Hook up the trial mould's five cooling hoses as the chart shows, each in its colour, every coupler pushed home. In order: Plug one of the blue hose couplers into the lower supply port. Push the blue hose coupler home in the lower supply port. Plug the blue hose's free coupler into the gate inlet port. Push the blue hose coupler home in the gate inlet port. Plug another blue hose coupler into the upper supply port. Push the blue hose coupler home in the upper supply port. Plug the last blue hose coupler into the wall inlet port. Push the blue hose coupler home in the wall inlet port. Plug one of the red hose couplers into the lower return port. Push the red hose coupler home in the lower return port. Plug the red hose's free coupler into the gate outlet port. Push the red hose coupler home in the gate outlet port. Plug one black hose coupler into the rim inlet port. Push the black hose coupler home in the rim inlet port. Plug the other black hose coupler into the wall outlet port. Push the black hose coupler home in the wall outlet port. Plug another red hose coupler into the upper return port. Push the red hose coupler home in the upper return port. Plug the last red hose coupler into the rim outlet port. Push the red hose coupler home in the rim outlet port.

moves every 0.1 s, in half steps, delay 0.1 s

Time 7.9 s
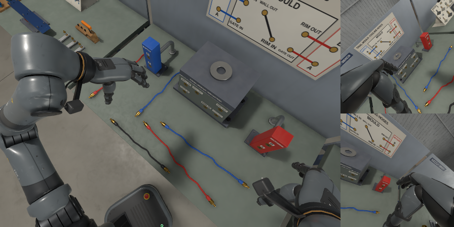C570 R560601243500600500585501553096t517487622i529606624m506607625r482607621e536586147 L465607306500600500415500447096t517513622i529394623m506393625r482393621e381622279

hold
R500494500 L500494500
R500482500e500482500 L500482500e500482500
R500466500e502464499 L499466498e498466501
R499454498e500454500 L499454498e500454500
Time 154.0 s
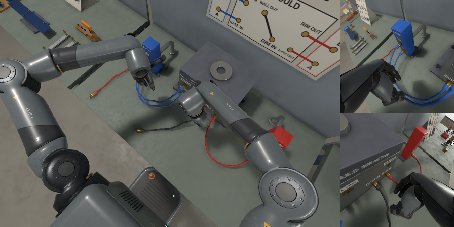C570 R526681312476594524588532464030t517523624i526570625m506570624r487540566e556593240 L474669349529593477553464423031t517477624i526430625m506429625r487459567e391600310

R449480498498446490500
R448482496498446490500
R446482497498444490500
R445484500500444489500e477476503
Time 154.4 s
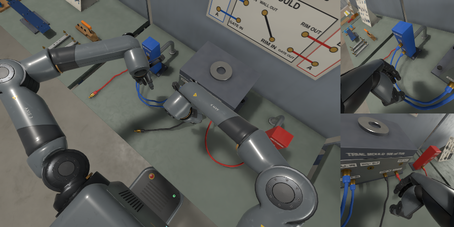C570 R515677311476596512597524503030t517523624i526570625m506570624r487540566e552588241 L473669349529593478553465423031t517477624i526430625m506429625r487459567e390599309

R445486500502444490500e476476504 L500500500
R446486497504446489500
R446486497504446489500
R446486497505444491500
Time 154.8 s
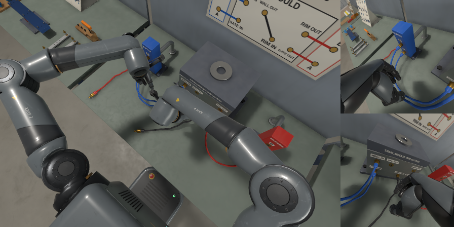C570 R503673311481598504589516543030t517523624i526570625m506570624r487540566e548583242 L473669349529593478553465423031t517477624i526430625m506429625r487459567e390599309

R446486497506446493500
R445488498508446492500
R444492496508444492500
R444494496508444494500
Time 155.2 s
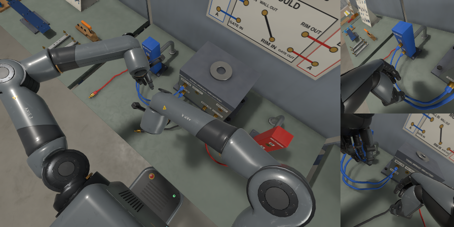C570 R491671310486599501564508577030t517523624i526570625m506570624r487540566e545580242 L473669349529593478553465423031t517477624i526430625m506429625r487459567e390599309

R445496498509446496500
R446498495509446496500
R446498495510446498500
R441498495510446498500
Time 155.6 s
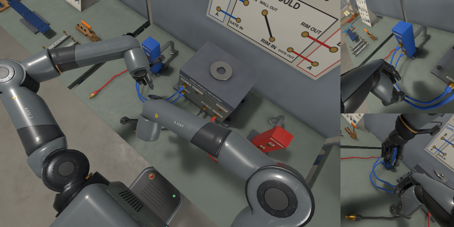C570 R479670310489599502527501596030t517523624i526570625m506570624r487540566e544580242 L473669349529593478553465423031t517477624i526430625m506429625r487459567e390599309

R437496497511448500500
R429496496509460500500
R427496497504474500500
R442498497503488501500
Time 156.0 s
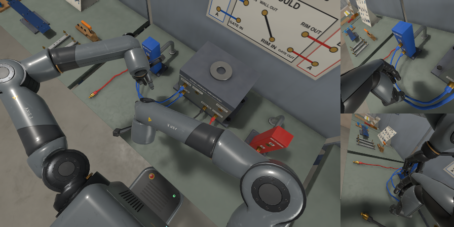C570 R465670309489599505493494600030t517523624i526570625m506570624r487540566e542582244 L473669349529593478553465423031t517477624i526430625m506429625r487459567e390599309

R462498497
R484498498
R497498499
hold
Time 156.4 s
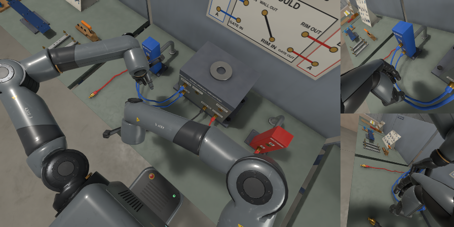C570 R457669309489599506490493599030t517523624i526570625m506570624r487540566e537582246 L473669349529593478553465423031t517477624i526430625m506429625r487459567e390599309

hold
R500508500 L493500505
R500520500 L485500511
R500540500 L476500519
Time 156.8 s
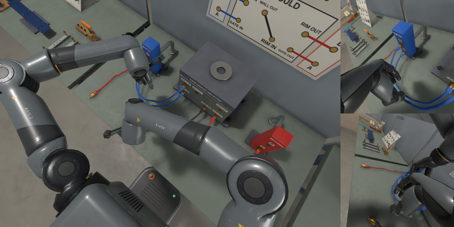C570 R458670309488599506490493599030t517523624i526570625m506570624r487540566e537583246 L472669350529593478553465423031t517477624i526430625m506429625r487459567e390599309

R500558500 L466500528
R502576499 L462500534
R503592497500498500500 L462500532
R505598491 L471500523
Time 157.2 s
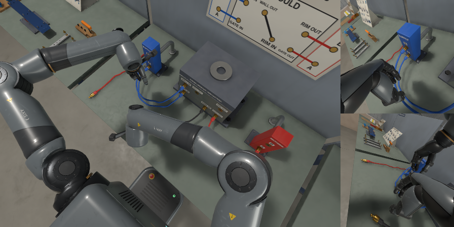C570 R458684308488599505490493599030t517523624i526570625m506570624r487540566e535589249 L465669356529593478553465423031t517477624i526430625m506429625r487459567e387598307

R509596485 L484500513
R512580482 L494498507
R513560479
R510540483
